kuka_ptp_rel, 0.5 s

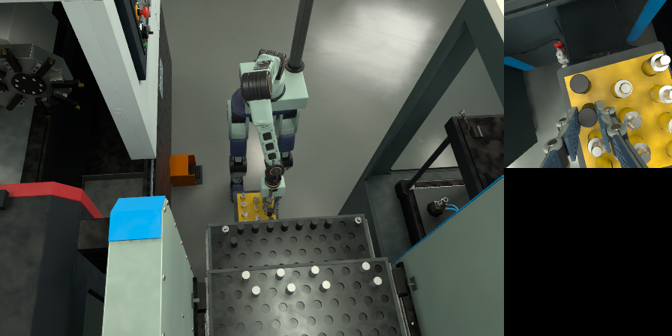R joints 23 48 19 121 -104 13 94, 493 -44 63, 26 -2 -97, -5 -100 0, 24. Torso joints 455. Base. Camera 1144 -276 1723, -46 10 -88, 13 99 4

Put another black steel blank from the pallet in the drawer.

PTP_REL {A1 -2.15, A2 -3.01, A3 -2.46, A4 0.51, A5 8.89, A6 -2.39, A7 -7.48}
GRIP(14.0)
